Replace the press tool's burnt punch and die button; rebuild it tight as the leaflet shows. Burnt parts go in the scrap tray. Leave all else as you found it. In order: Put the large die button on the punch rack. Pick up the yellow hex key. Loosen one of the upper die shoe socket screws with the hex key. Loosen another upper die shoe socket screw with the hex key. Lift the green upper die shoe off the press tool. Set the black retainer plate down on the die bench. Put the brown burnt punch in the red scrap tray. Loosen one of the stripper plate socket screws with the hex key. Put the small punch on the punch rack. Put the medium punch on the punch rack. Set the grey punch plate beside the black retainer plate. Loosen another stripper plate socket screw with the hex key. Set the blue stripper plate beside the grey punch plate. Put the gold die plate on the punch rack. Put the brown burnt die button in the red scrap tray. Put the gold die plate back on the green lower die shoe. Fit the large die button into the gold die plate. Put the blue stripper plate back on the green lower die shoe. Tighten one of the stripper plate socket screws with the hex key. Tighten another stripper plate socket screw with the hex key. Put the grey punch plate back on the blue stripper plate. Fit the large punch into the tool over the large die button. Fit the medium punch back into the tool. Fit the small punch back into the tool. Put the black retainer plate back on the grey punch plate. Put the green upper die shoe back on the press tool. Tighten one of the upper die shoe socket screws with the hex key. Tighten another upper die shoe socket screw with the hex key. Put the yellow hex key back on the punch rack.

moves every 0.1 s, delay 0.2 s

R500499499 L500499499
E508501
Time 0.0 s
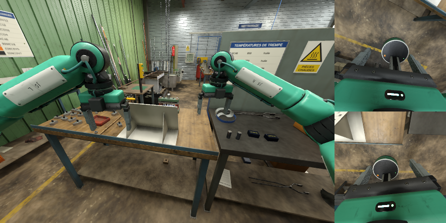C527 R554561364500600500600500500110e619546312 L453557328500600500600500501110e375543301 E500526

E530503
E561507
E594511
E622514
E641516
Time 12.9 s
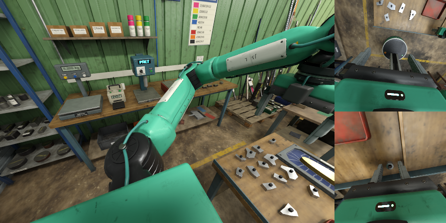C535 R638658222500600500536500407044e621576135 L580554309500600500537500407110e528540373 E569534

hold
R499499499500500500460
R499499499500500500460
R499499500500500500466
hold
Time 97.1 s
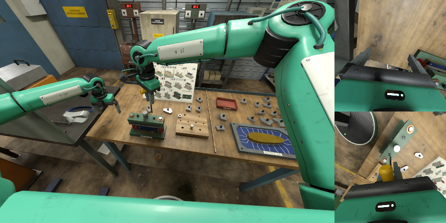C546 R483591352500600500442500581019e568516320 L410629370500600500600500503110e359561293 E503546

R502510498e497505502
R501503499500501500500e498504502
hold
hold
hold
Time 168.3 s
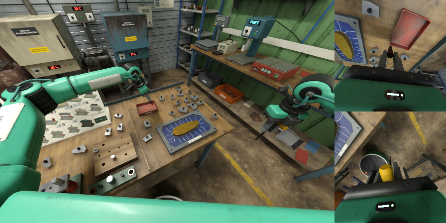C546 R610603319500600500600500493019e664554243 L470620394528594517447500585019e387561320 E503546

L497533520504490496500
L499531507
L499525499501499500500
L497519496
L492514492
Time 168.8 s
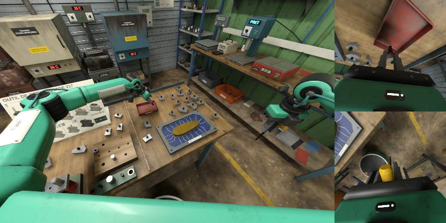C546 R610603319500600500600500493019e664554243 L468638406531591529431500573019e391571321 E503546

L488514488
L488517488500500499507
L490517490
L492515493
L495512495
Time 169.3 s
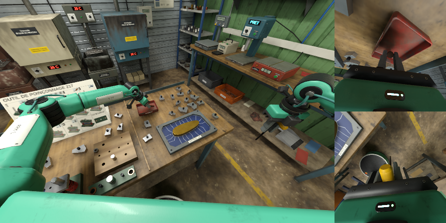C546 R610603319500600500600500493019e664554243 L464646402531590529431500573020e387576319 E503546

L498506497
hold
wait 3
L500499499
L501499499
hold
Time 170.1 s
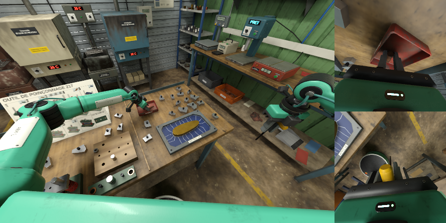C546 R610603319500600500600500493019e664554243 L462651401531590529431500573019e386578317 E503546

hold
hold
L499499499500500500514
L499499499500500500512
hold
hold
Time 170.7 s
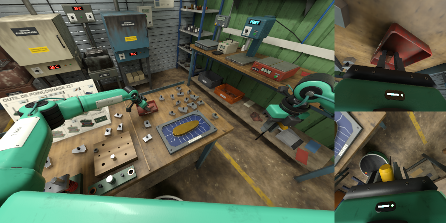C546 R610603319500600500600500493019e664554243 L463651401531591529431501573032e386578317 E503546

hold
hold
L500493499
L500485498500501501500
L502471493499504502500
L506460486497508503500
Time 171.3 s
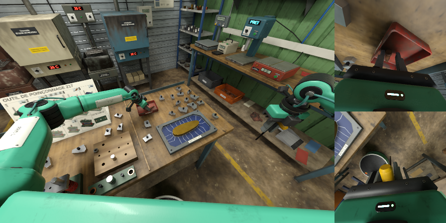C546 R610603319500600500600500493019e664554243 L463649401531591529431500573031e386578317 E503546

L511459476496516506500
L516464467494522509500e508477508
L518467463494524510500e512477510
R499499499 L518467462495525511500e513475510
L517467462496526512500e516477511
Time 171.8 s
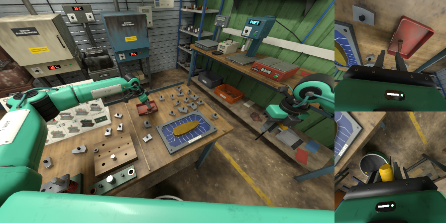C546 R610603319500600500600500493019e664555243 L469631390527595515452500588031e386569319 E503546

L517466463497525512500
L517467464497525512500
L515470466498524512500
L513482472500520510500
L509495479500515507500
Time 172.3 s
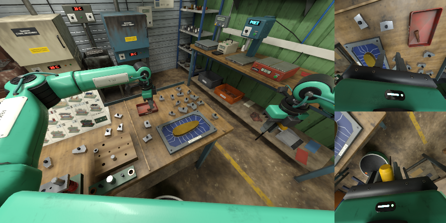C546 R610603319500600500600500493019e664554243 L478614371509600501496500600031e392556323 E503546

L504501488500508504500
hold
hold
hold
hold
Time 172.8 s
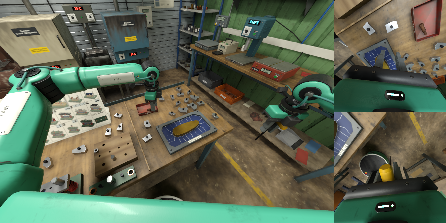C546 R610603319500600500600500493019e664554243 L482611364500600500514500599031e398552326 E503546

B497502506
B492506518
B486510532
B480514545
B475517556
B471520564
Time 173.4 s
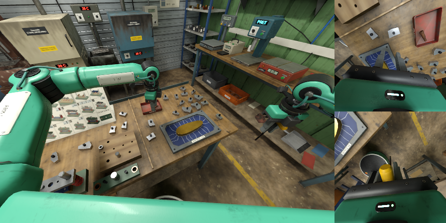C546 R609604319500600500600500493019e662554243 L481611364500600500514500599031e396552325 E503546

B468521570
B466522575
B466522577
B466523576
B468521571
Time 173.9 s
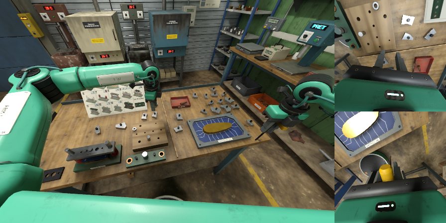C546 R610603319500600500600500493019e664554243 L482611364500600500514500599031e398551325 E503546

B470520566
B474517558
B479514547
B485511535
B491507522
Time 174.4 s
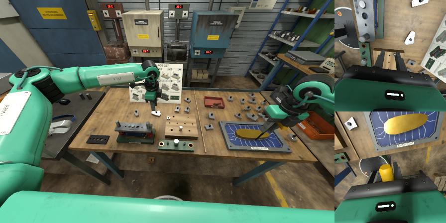C546 R610603319500600500600500493019e664554244 L482611364500600500514500599031e398552326 E503546

hold
hold
hold
hold
hold
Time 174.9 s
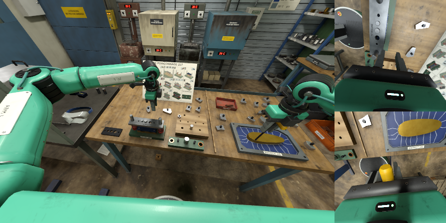C546 R610603319500600500600500493019e664554244 L482611364500600500514500599031e398552326 E503546

hold
hold
hold
L484500491500500500503
L468502482500500500497
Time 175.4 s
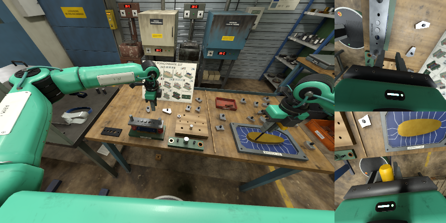C546 R610603319500600500600500493019e664554243 L482611364500600500514500599031e398552326 E503546

L459510477500500500497
L460520477
L469526483500500500497
L482526490
L492516495
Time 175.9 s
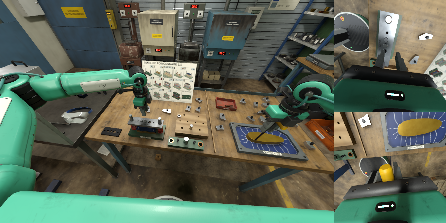C546 R610603319500600500600500493019e664554243 L468616356500600500514500599031e384554318 E503546

L497505498
hold
hold
hold
hold
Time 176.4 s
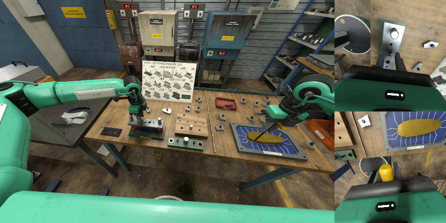C546 R610603319500600500600500493019e664554243 L463623353500600500514500599029e379558315 E503546

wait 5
L498500499
hold
hold
hold
L499507498499500500500
L499513498
